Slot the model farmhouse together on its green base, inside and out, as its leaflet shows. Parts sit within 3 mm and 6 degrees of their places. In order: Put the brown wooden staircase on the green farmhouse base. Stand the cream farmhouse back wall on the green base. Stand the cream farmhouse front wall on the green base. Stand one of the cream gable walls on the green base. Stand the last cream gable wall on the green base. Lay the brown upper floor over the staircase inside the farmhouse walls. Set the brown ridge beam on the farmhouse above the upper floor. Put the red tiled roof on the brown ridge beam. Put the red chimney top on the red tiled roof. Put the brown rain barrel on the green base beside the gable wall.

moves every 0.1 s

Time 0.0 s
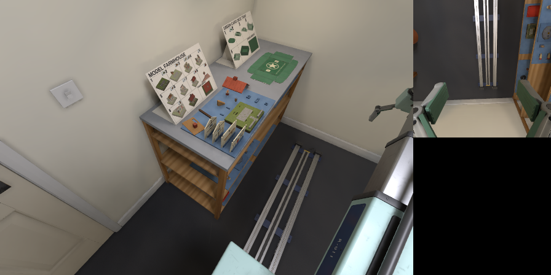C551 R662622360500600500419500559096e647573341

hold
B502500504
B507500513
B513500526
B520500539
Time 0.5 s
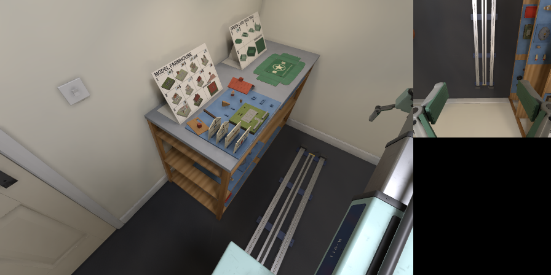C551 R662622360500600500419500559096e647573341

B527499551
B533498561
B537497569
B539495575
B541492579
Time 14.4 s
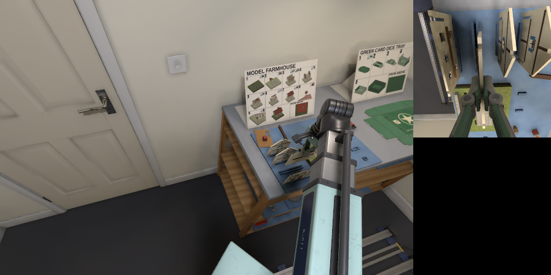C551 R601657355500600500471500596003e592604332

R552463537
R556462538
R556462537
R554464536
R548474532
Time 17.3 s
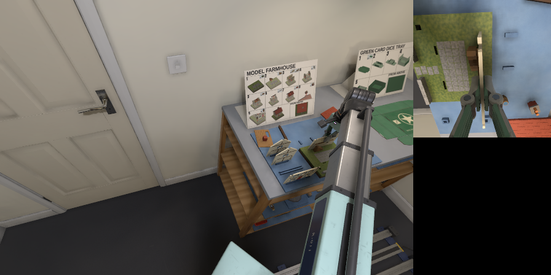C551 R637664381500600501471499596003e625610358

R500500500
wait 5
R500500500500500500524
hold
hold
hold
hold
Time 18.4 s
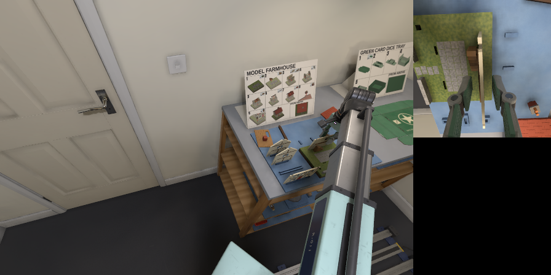C551 R637664380500600501471499596030e625609358

hold
R500496500
R500486500
R500475500
R500466499
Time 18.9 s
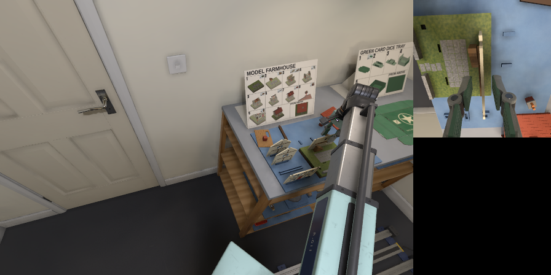C551 R637659380500600501471499596030e625606358

R496468494
R489477486
R477489475500500500503
R466497463
R456501453501500500497
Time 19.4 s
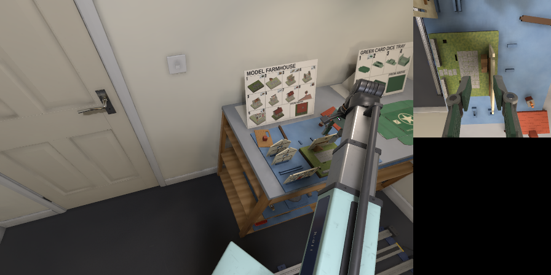C551 R629651371500600501471499596033e619598351

R450502446
R448503443501500501494
R447503442501500501500
R449503446
R455502452501501501500
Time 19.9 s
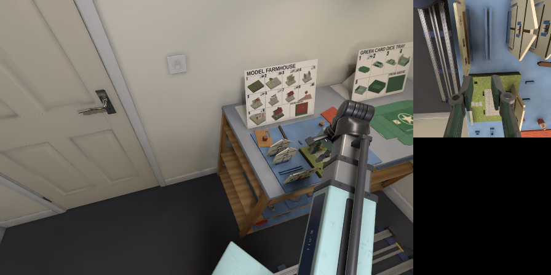C551 R607652347500600503471497596027e598600325

R465502463
R477504475
R487506486
R495507494500500500500
R499505498
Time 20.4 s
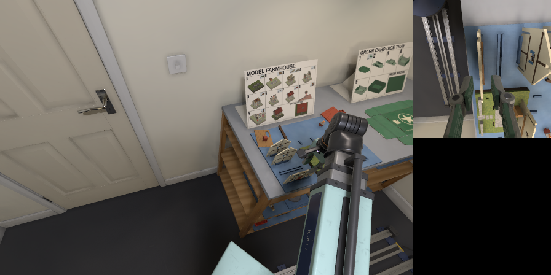C551 R598655338500600504472496596027e589603314

R500503500
hold
hold
hold
R500508501498499500500
R500516501496499500500
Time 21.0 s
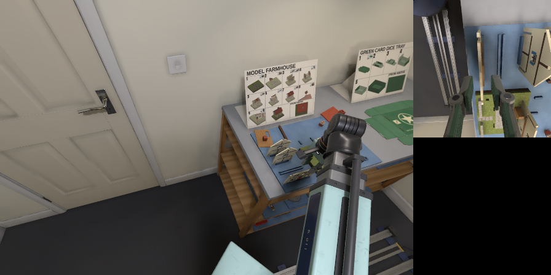C551 R598655338500600503472497596027e589604314

R500524501
R500526500
R500523499
R500518499
R500512500
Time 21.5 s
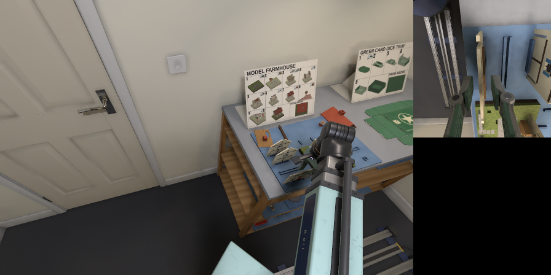C551 R599666338500600500471500596027e589612315

R500507500500500499483
R500504500
hold
hold
R500500500500500500490
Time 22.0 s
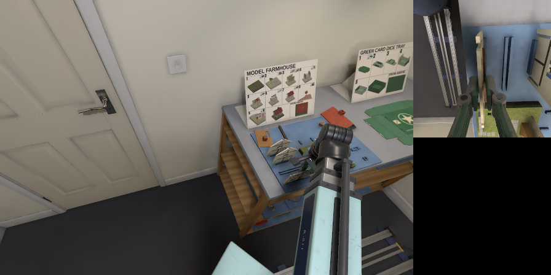C551 R599668338500600500471500596007e588613315

hold
hold
hold
R500498500
R501491500
R502481501
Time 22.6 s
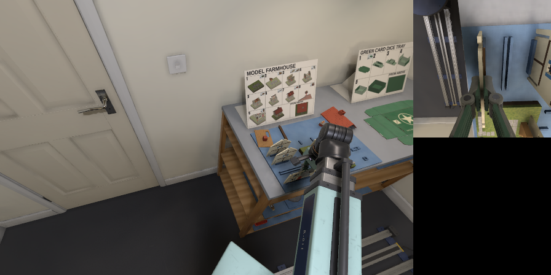C551 R599667338500600500471500596003e588613315

R508472503
R516468507
R531476515
R545487522
R557497529
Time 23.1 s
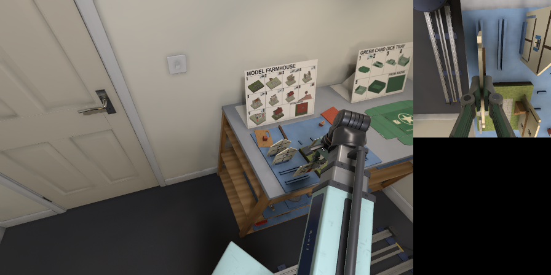C551 R608656343500600500471500596003e597604320

R563501533
R565502533
R564503531
R557503527
R548504522
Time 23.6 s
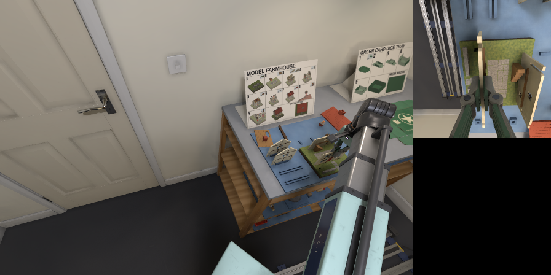C551 R635657356500600500471500596003e621604335

R531508516
R518511509
R506511504
R501507501
hold
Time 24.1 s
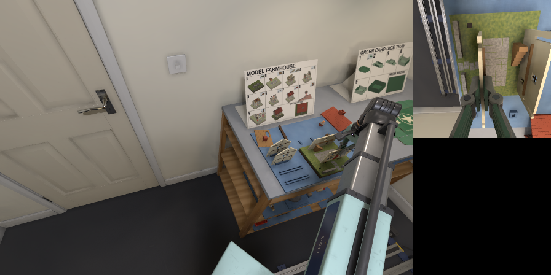C551 R643661361500600500471500596003e629607340

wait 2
R500500500
R501501500
hold
R502503500
R501504500
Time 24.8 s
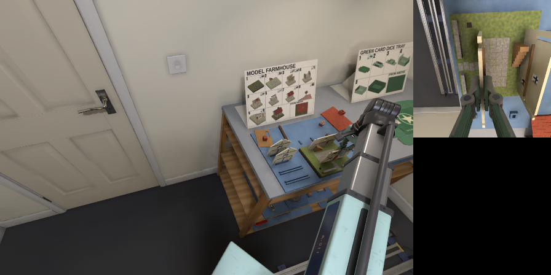C551 R644661360500600500471500596003e629607340

R501505500
R500506500
R500506500
R500506500
R500506500
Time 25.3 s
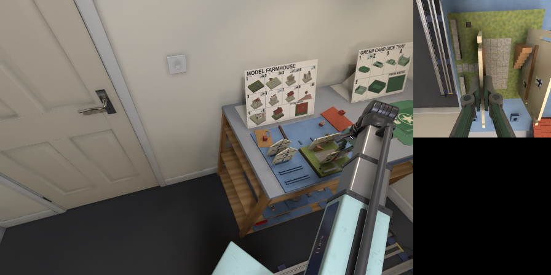C551 R644664361500600500471500596003e629609340

R500505500
R500500500
hold
hold
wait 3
R501500500500500500524
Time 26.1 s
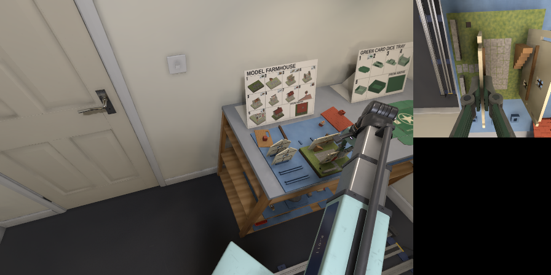C551 R644664361500600500471500596003e629610340

hold
hold
hold
hold
hold
